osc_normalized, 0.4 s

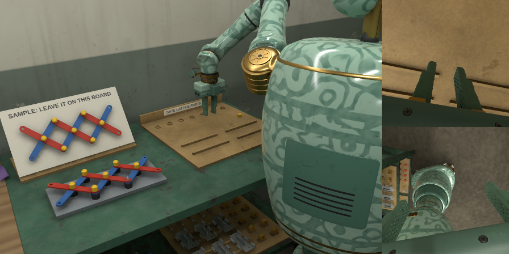R 344 -201 332, 0 0 -100, 0 -100 0, 110. L 282 545 91, 0 0 -100, 93 -37 0, 27. Base. Camera -804 -140 628, 74 53 -42, 57 -82 -3

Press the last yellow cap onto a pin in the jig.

[0.000, 0.000, 0.000, 0.000, 0.000, 0.000, -1.00, 0.530, -0.106, -0.001, 0.000, 0.000, 0.000, 0.50, 0.000, 0.000, 0.000]
